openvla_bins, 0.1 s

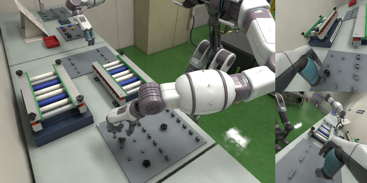R -332 -345 1307, 0 75 66, 53 56 -64, 52, tips 21 22 153, 34 94 155, 9 94 154. L -67 167 799, 0 76 65, 99 9 -10, 23, tips 22 -28 153, 22 -88 155, 9 -54 93. Base. Camera 723, 0 -76 -66

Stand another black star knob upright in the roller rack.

128 128 128 128 128 128 111 128 128 128 128 128 128 128 128 128 128 128 128 128 128 128 50 128 128 128 128 128 128 128 128 128 128 128 128
